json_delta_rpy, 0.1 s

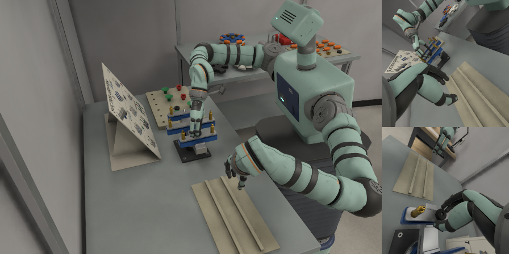R 498 90 128, 1 0 -100, 46 89 0, 33, tips 13 17 105, 18 62 106, 3 62 105. L 442 356 139, 1 0 -100, -13 99 0, 36, tips 13 -15 104, 18 -64 105, 3 -63 105. Base. Camera 656 911 750, -13 -80 -58, -98 18 -3

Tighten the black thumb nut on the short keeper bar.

{"left": {"grip": 0.45}}
